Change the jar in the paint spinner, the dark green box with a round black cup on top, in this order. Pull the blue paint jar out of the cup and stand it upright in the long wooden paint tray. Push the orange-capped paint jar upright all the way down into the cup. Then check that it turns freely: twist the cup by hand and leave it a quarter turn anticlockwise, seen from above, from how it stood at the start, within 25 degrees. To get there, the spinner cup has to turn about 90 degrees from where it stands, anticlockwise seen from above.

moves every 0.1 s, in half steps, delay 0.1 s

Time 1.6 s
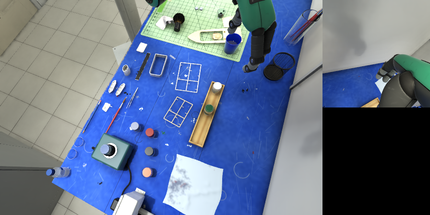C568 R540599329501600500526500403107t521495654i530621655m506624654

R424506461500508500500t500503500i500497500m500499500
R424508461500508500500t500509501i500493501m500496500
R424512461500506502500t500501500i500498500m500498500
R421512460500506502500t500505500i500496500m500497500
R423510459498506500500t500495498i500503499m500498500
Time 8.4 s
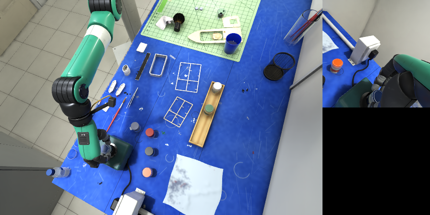C568 R430656271501600500493500400026t522533653i530578654m506581655

hold
Rt501516496
Ri499490497
hold
hold
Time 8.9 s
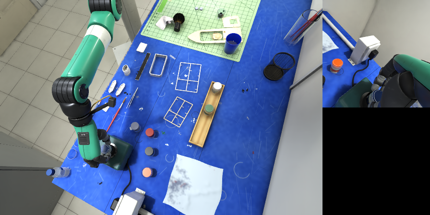C568 R430656271501600500493500400025t522533653i530578654m505580655

R500498500
R500496500
R500492500
R500490500
R500490500
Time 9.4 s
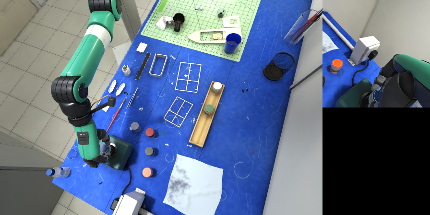C568 R430655271501600500493500400025t522533653i530578654m505580655

R500488500
R498486500
R498486500
R500488500
R502490500t501519495i500488496m501493497
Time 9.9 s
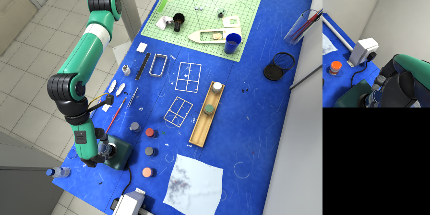C568 R430652272501600500493500400025t522533653i530578654m505580655

R500488500t502521494i500487496m501492497
R500486500t502523493i499485495
R500488500m501491497
R500488498
R500488500
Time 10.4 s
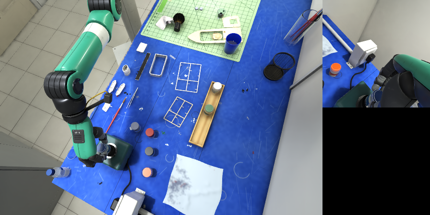C568 R430649272501600500493500400025t522534653i529578654m506580654

R500490500
R500492500
hold
R500496500
hold
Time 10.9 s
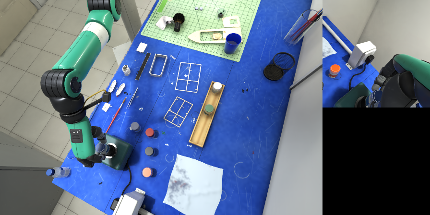C568 R430647271501600500493500400025t522534653i529578654m506580655

hold
hold
R505500503
R513498504
R526498507
R536498510
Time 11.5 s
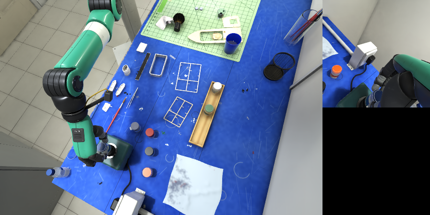C568 R432646272501600500493500400025t522534653i529578654m506580655

R549500511500498500500
R561500513500496500500
R566498514500496500500
R568496514500496500500
R572498513502496500500
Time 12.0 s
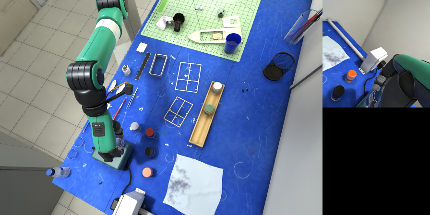C568 R447646276501600500496500400025t522534653i529578654m506580655

R574500513502496500500
R572500513
R572500515500496500500
R574502515
R574504517500496498500
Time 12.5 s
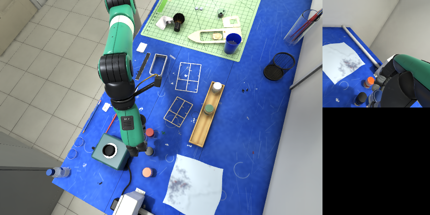C568 R468646280500600500499500400025t522534653i529578654m506580655

R572504517500496498500
R570504518500496500500
R570506518500496500500
R570510516
R568514518502496498500
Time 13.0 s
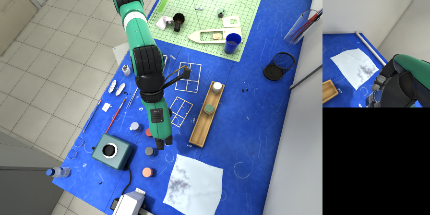C568 R488648284501600500502500400025t522534653i529578654m506580655

R566514518
R568514516500496500500
R570516514500496500500
R567522512500496500500
R563528513500496498500
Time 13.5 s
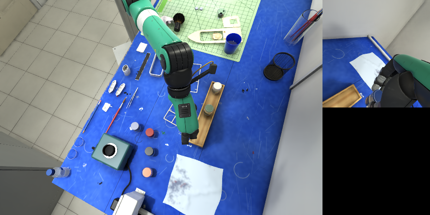C568 R507652289501600501506501400025t522534653i529578654m506580655

R557538512500496498500
R546544508
R534542506498498500500
R521538504
R509528502500498498500
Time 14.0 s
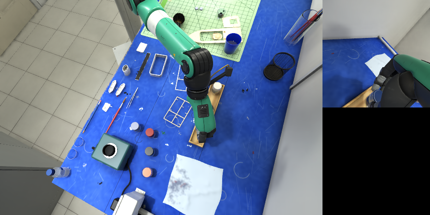C568 R520663291501600500508500400025t522534653i529578654m506580655

R502518500500498498500
Rt502520495i500488497m500492497
Rt501516496i500490497m500493497
hold
hold
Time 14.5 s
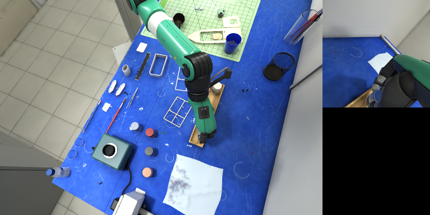C568 R521667291501600500509500400025t522534653i530578654m505580654

R500500500
R500502500
hold
R500504500
R500506502
R500506502
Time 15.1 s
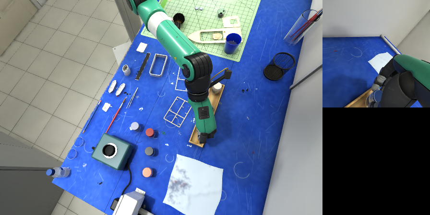C568 R521668291501600500509500400025t522534653i530578654m505580654

R500508500
R502508500
R502506500
R500506500t501517495
R500508500t502520494i500488496m501492497
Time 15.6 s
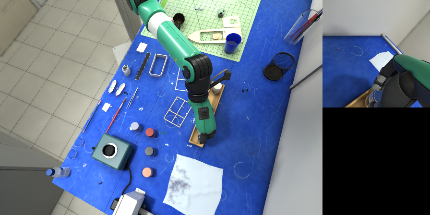C568 R521670291501600500509500400025t522534653i530578654m505580654

R500508500t502522494i499487496m501491497
R500506500t502523494i499486496
R500506500
R500506500
R500504500
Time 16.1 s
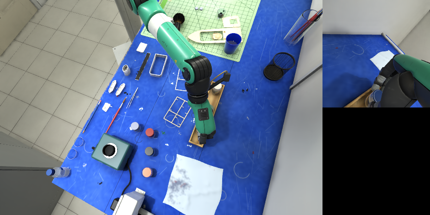C568 R521672291501600500509500400025t522534653i530578655m506580655

R500502500
hold
R500502502
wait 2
Rt501517495i500489496m501493497
Rt500506499i500496499m500498499
Rt500499500i500501500m500501500
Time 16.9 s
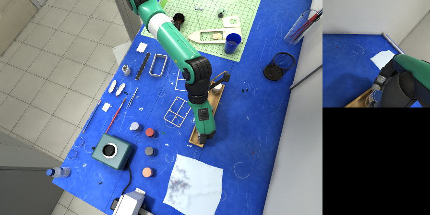C568 R521672291501600500509500400025t522533653i530578654m506580654

Rt500499500i500501500m500501500
Rt500498500i500502500m500502500
Rt500498500i500502500m500502500
R500502500t500495500i500507500m500506500
Rt500490500i500514500m500511500
Rt500493500i500511500
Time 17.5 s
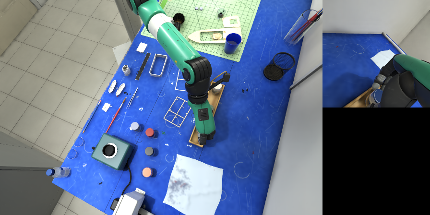C568 R521673292501600500509500400036t521528653i530584655m505586655

Rm500505500
hold
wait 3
R500492500
R500486500
R498476500500498502500
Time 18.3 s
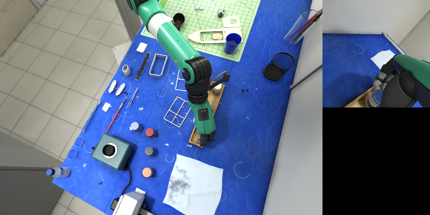C568 R521672292501600500509500400050t521523653i530593655m505593655

R497464496500496502500
R490454492500496500500
R481452487500496500500
R470458479502496500500
R460464471502496500500
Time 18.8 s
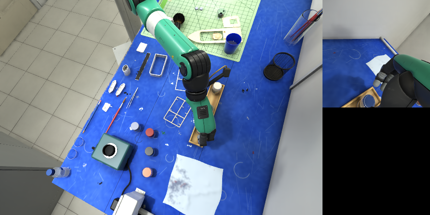C568 R519662290501600500512500401050t521523653i530593655m505593655

R455474466500496500500
R453482464500494500500
R452492462
R450494462500496500500
R450496462500494500500
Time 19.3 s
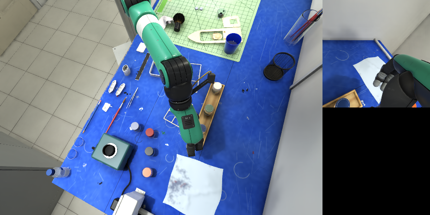C568 R507656281501600501517501401050t521523653i530593655m505593655

R448498463
R446502463498496500500
R446504463498496500500
R448506463500496500500
R450504462500494500500
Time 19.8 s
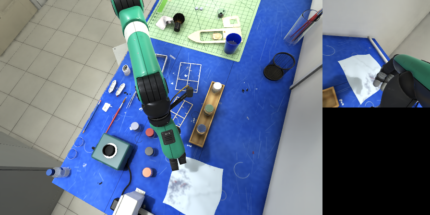C568 R492656270501600501521500402050t521523653i530593655m505593655

R450508462
R452508462498496500500
R453510464498494500500
R451514466
R453516468500496500500
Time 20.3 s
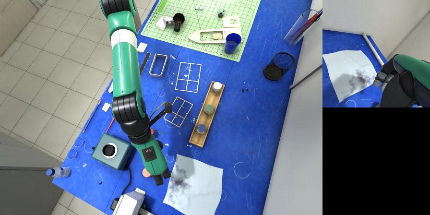C568 R478658260501600501526500404050t521523653i530593655m505593655

R458516469
R463518474498496498500
R470520483
R482516489500498500500
R491510494
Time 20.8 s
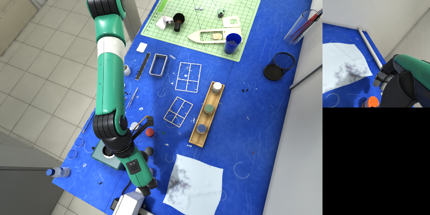C568 R467664252501600500530500404050t521523653i530593655m505593655

R495504497
hold
hold
hold
R500504500
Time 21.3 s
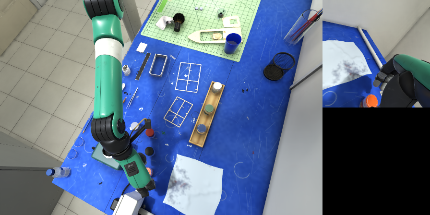C568 R466665251501600501530500405050t521523653i530593655m505593655

R500510500
R500514500
R500518500
R500518500
R502518500
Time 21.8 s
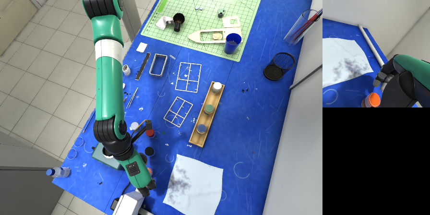C568 R466669251501600501530501405050t521523653i530593655m505593655

R502518500
R500516500
R500514500
R500510500
hold
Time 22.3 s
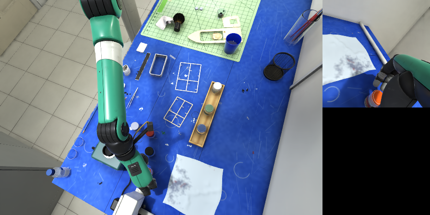C568 R466673251501600501530501405050t521523653i530593655m505593655

hold
hold
Rt500507500i500495500m500495500
hold
Ri500495500m500495500
Rt500504500i500495500m500495500
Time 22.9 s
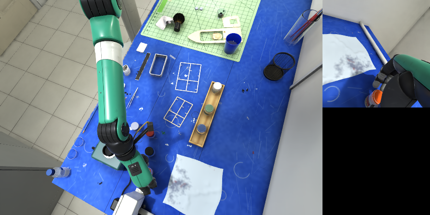C568 R466674251501600501530500405040t521529653i530589655m505589655

Rt500503500i500495500m500495500
Rt500503500i500494500m500495500
R500500500t500504500i500494500m500495500
Rt500504500i500494500m500495500
Rt500499500i500494500m500499500
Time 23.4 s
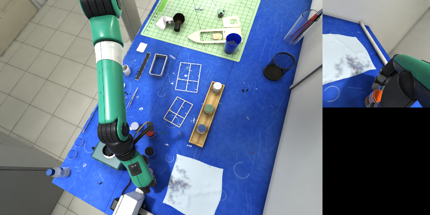C568 R466674251501600501530500405029t522532653i530581655m505582655

Rt500504499i500497499m500498499
Rt501514497i500493498m501496498
Rt502519495i499491497m501494498
R500500500
Rt501517496i499490497m500493498
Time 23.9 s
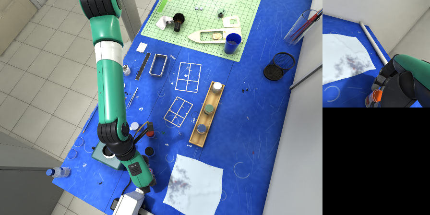C568 R466674251501600501530500405025t522534653i530578655m506581655

hold
hold
R500498500
R500494500
R500486500
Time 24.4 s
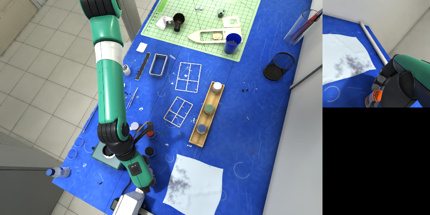C568 R466674251501600501530500405025t522534653i530578655m505581655

R500482500
R500476500
R500470502t501518495i500489496
R498466502t501520494i500487496m501492497
R496464503t502522494i500486496m501491497
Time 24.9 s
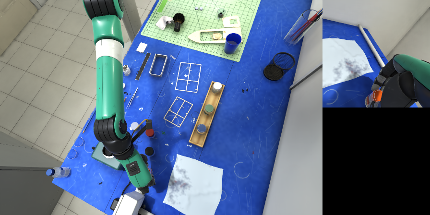C568 R466667252501600501530500405025t522534653i530578654m505581655

R495464505t502523493i499486495
R495462505
R493462507500508500500
R491462508500518500500
R489462508500524500500
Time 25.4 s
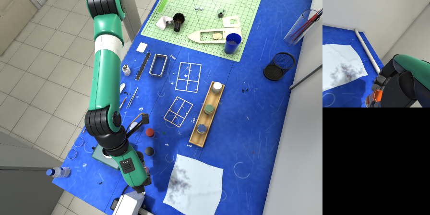C568 R464657253501600500526500403024t522534653i530578654m506581655

R483464509500526500500
R480468512500526502500
R478472514502528502500
R476474515502528500500
R474478515500528500500
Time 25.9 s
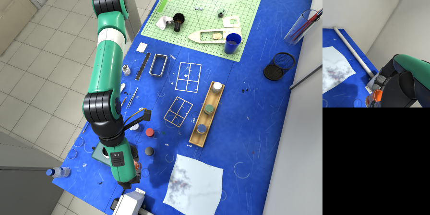C568 R459648256501600500500500400024t522535653i530578654m506581655

R470482514500528502500
R468484514502528502500
R468488516502528502500
R468492516500528502500
R468494516500528502500
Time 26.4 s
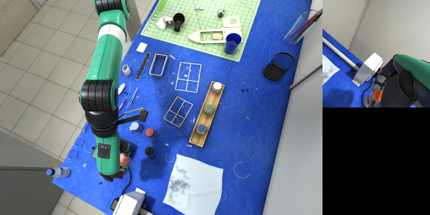C568 R450643261501600500473500404024t522535653i530578654m506581655

R467496518500528500500
R465498519500528500500
R464502517500528502500
R464504515502528502500
R464508517502528502500
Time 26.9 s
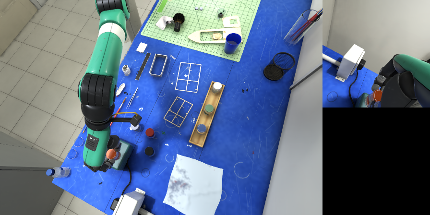C568 R441643265501600499448500415024t522535653i530578654m506581655

R466510516500526500500
R470512516500526500500
R474514513500524502500
R477516510502520502500
R483516507502514502500
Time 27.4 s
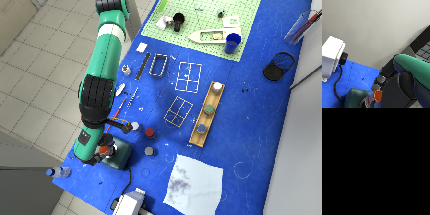C568 R432646269501600499428500430024t522535653i530578654m506581655

R489514504500508500500
R494510503500504500500
R496506503
hold
hold
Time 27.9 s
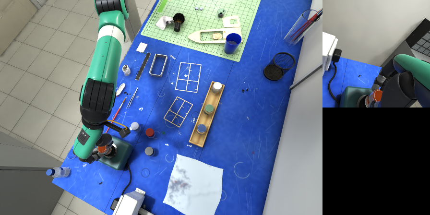C568 R430650271501600500424501435024t522535653i530578654m506581655

hold
R500500500
R500502500
R500504500
R500504500
R500506500
R500508500
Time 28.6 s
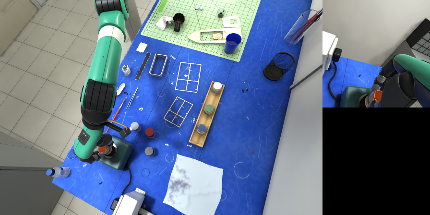C568 R429650270501600500424500435024t522535653i530578654m506581655

R500510502
R500508500
R498508500
R498506500t503523493i500487496m500490496
R500508500
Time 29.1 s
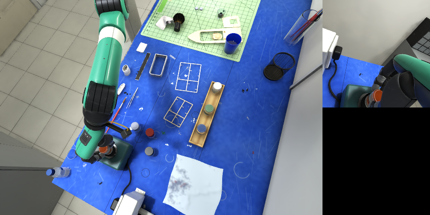C568 R429653271501600500424501435024t522535653i530578654m506581655

R500508498
R500508500
R500506500
R500506500
R500506500
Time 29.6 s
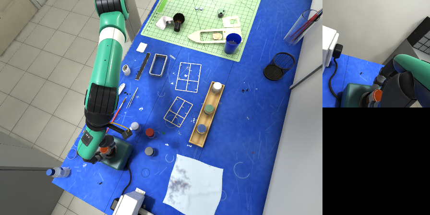C568 R429655270501600500424501435024t522535653i531578654m505581655

R500508500
R500508500
R500510502
R500512502
hold
R500500500500500500500
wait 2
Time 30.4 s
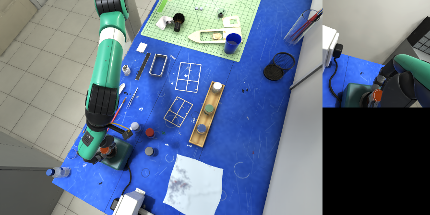C568 R429656270501600499424500435024t522535653i531577654m505580654

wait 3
Rt501521494i499488496m501492497
R500502502t500509498i499495499m500496499
Rt500499500i500501500m499500500
Rt500499500m500501500
Rt500499500i500501500m500502500
Rt500498500i500502500m501502500
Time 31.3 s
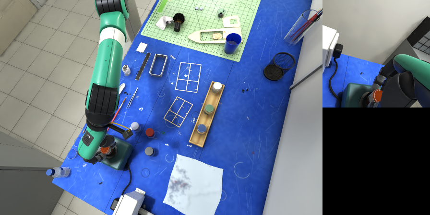C568 R429656270501600499424500435027t522533653i531579654m505582655

Rt500496500i500504500m500504500
Rt500490500i500513500m500509500
Rt499488500i500516500m500512500
Rt499491500i499512500
Ri499505500m501505500
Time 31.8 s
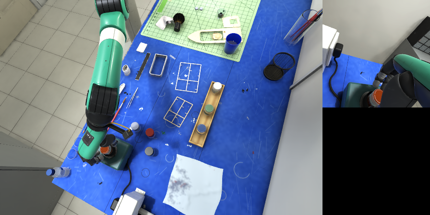C568 R429656271501600499424500435051t522522653i531594655m505593655

Rt500499500
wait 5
R500502500
R500506500
R500508500
R498510500
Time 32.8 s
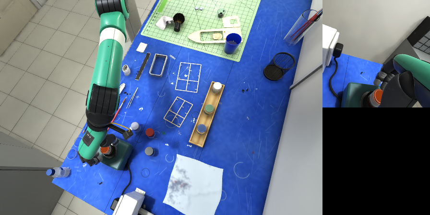C568 R429657270501600499424500435056t521520653i530596655m506596655

R498512502
R500512502
R500512500
R500512500
R500510500
